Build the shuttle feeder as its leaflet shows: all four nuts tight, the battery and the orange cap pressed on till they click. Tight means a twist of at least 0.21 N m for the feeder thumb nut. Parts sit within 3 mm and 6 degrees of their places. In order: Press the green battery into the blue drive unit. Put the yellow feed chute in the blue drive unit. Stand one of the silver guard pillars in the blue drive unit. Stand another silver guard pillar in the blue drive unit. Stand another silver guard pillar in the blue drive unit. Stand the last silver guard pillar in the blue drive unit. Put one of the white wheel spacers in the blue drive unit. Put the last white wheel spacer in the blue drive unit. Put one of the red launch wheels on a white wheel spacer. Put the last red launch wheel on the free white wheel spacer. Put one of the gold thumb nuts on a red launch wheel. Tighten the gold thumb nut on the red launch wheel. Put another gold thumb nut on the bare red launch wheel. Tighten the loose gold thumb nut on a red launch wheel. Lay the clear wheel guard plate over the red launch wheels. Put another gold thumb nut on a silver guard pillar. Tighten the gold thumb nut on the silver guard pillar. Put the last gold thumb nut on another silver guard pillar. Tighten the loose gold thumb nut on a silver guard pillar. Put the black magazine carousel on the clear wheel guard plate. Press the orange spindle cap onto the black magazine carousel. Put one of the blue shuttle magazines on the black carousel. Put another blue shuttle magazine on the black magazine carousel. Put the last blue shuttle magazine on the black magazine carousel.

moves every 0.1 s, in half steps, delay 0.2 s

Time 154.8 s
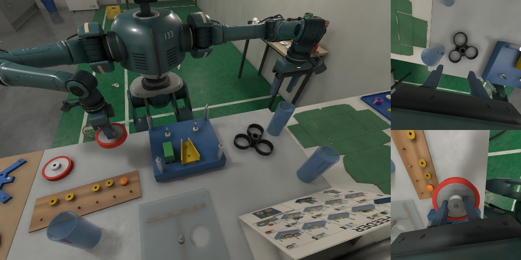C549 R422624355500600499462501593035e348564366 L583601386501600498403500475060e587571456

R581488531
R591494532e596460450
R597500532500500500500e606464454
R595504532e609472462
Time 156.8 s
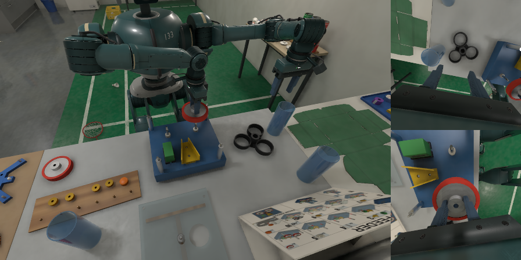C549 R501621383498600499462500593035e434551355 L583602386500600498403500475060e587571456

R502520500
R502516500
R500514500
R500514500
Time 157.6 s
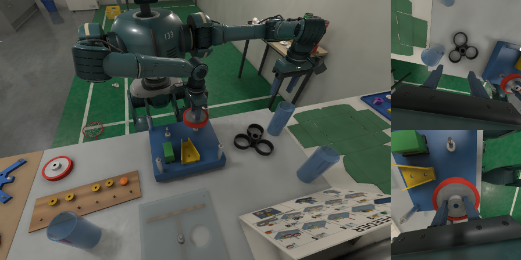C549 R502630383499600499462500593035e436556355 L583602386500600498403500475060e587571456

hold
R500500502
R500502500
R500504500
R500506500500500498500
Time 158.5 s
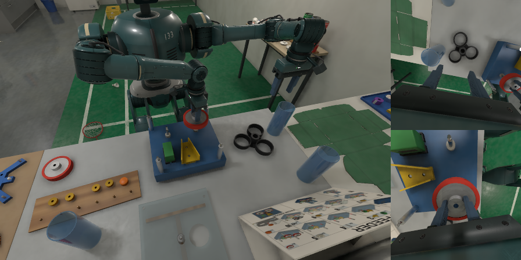C549 R502632383499600499462500593035e437557354 L583602386500600498403500475060e587571456

R500504500
hold
R500502500
hold
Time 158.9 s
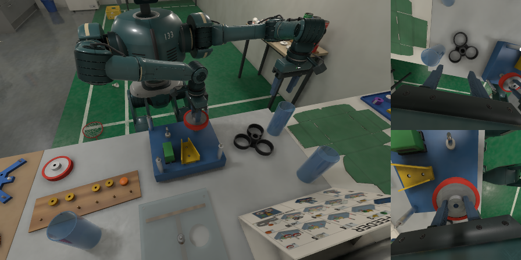C549 R502633383499600499462500593035e437557354 L583602386500600498403500475060e587571456

hold
hold
R498498502
R498500504
R500502502
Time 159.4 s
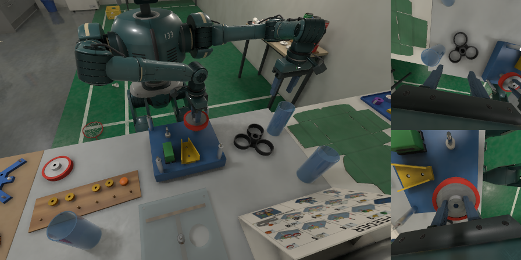C549 R502634383499600499462500593035e437558354 L583602386500600498403500475060e587571456

hold
R500502500
R500504500
R500504500
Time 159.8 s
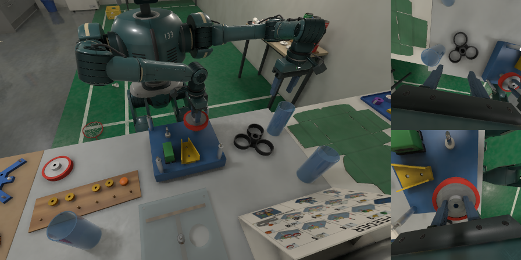C549 R502634384499600499462500593035e437558354 L583602386500600498403500475060e587571456

R500504498
R500504498
hold
R500500500
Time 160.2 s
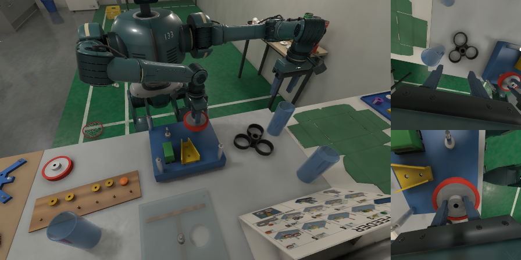C549 R502636384499600499462500593035e437558354 L583602386500600498403500475060e587571456

R500500500
hold
hold
hold
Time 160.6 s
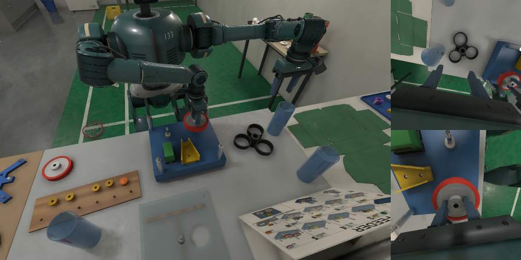C549 R502636384499600499462500593035e437559354 L583602386500600498403500475060e587571456

hold
R500500500
R500502500
R500504500
R500506500
R500506502
R500504502
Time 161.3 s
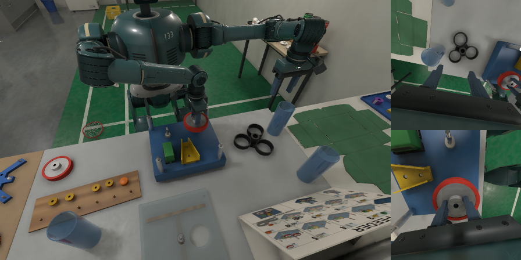C549 R502637384499600499462500593035e438559354 L583602386500600498403500475060e587571456

R500502502
hold
hold
R500500500
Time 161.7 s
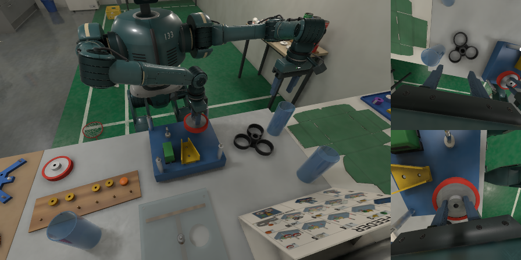C549 R502638384499600499462501593035e438560354 L583602386500600498403500475060e587571456

hold
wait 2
R500502500
R500506500
R500512500
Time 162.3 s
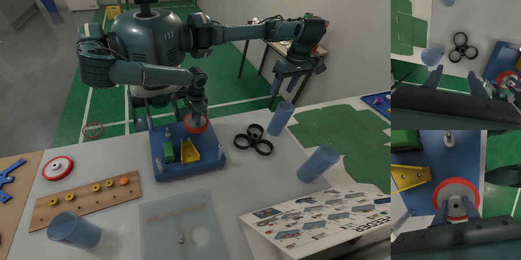C549 R502639384499600499462500593035e438560354 L583602386500600498403500475060e587571456

R500514498
R500516498
R500516500
R500518500
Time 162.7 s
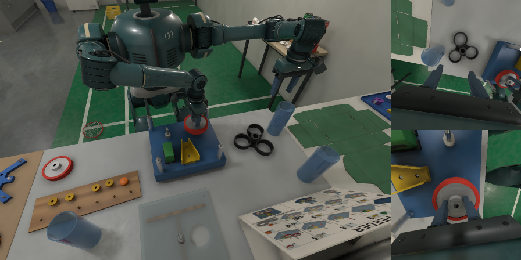C549 R502641384499600499462500593035e438561354 L583602386500600498403500475060e587571456

R500516500
R500510500
R500506500
hold
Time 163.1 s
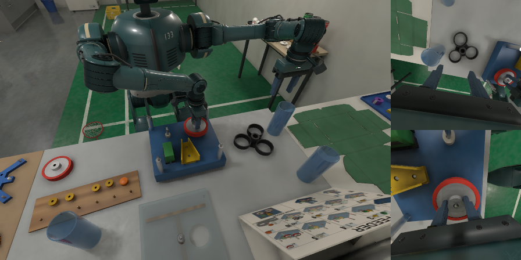C549 R502645383499600499462500593035e439564354 L583602386500600498403500475060e587571456

hold
hold
R500500500500500500516
hold
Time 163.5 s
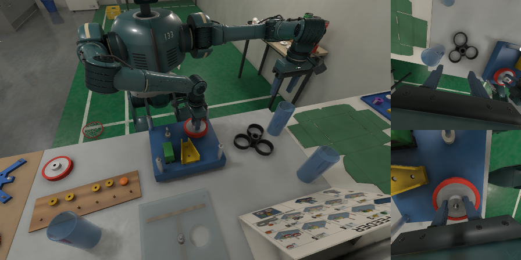C549 R502646383499600499462500593035e439564354 L583602386500600498403500475060e587571456

hold
hold
R498492500
R498480502
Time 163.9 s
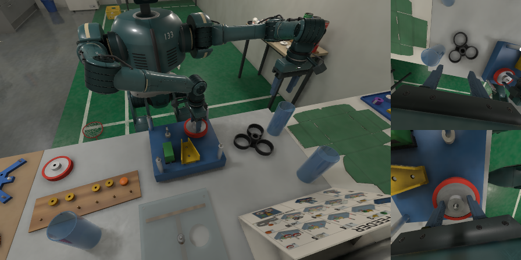C549 R502646383499600499462500593051e439564354 L583602386500600498403500475060e587571456

R498464500
R502450500
R502438498
R500432496e486460505
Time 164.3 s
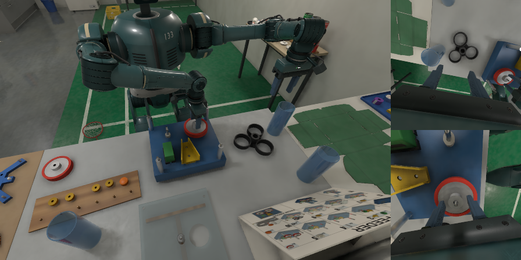C549 R502641384500600499462500593051e438562354 L583602386500600498403500475060e587571456

R492434494
R480442493
R455458484
R425476473
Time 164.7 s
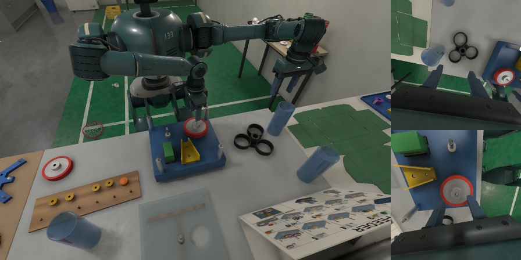C549 R501627383500600499462500593051e435554354 L583602386500600498403500475060e587571456

R403492464
R396500462
R400502462
R406502460e396498492
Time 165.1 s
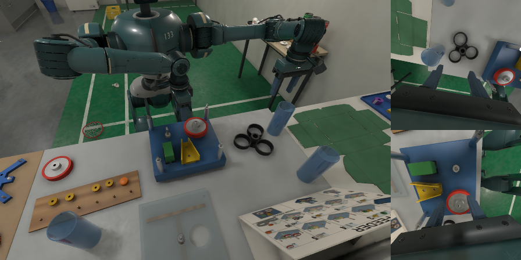C549 R485623377500600499462501593051e420550350 L583602386500600498403500475060e587571456

R408502460
R408500460
R406502462
R404506462
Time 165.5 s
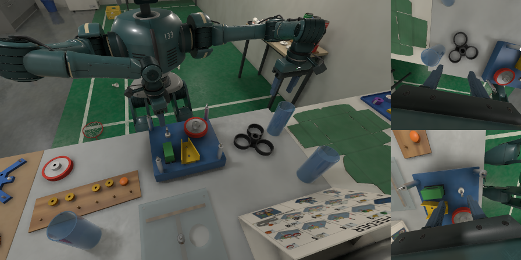C549 R468623369500600499462501593051e398551348 L583602386500600498403500475060e587571456

R404506462e391518528
R404504460e393518538
R402502460e396524546
R402500462e400530552
